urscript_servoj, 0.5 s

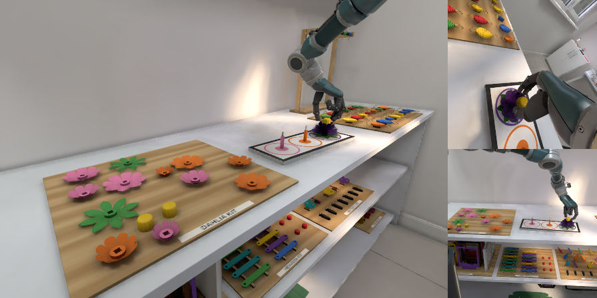R joints 35 75 -70 51 69 -80 133, 269 -708 78, -1 0 -100, -86 -50 1, 36, tips 15 21 125, 24 72 125, 6 72 125, -10 40 66, -21 39 59. Torso joints 812. Base. Camera 100 158 261, 54 -77 -35, -82 -57 -2
servoj([0.6182, 1.3047, -1.2149, 0.8938, 1.2120, -1.3876, 2.3153])
rq_move(159)
set_thumb([0.015, 0.021, 0.125])
set_index([0.024, 0.072, 0.125])
set_middle([0.006, 0.072, 0.125])
set_ring([-0.010, 0.040, 0.066])
set_little([-0.021, 0.039, 0.059])
set_torso([0.812])
set_base([0.000, 0.000, 0.0000])

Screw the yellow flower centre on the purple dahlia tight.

servoj([0.5648, 1.3836, -1.2333, 1.0614, 1.1694, -1.2963, 2.3045])
set_middle([0.006, 0.073, 0.125])
set_base([0.000, 0.000, 0.0003])
